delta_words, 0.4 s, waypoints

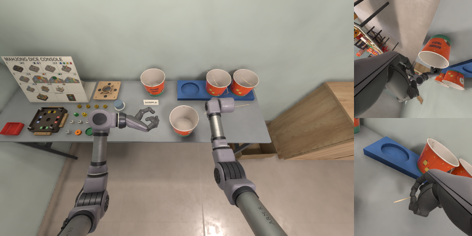R 215 741 452, -11 99 -5, 15 7 99, 0, tips 15 41 109, 21 50 110, 5 45 63, -12 43 56, -28 40 51. L -91 522 299, 75 3 67, -51 -61 60, 5, tips 16 -32 108, 22 -60 110, 5 -44 74, -11 -40 66, -27 -37 60. Base. Head 0 62. Camera 1596, 0 88 47, 100 0 0

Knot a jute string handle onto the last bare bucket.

R left 15 up 137 away 18 ccw 16 tipleft 17t501508496i499493495m500500500r500500500l500500500 L right 0t500501499i500500500m500500500r500500500l500500500 B500500500
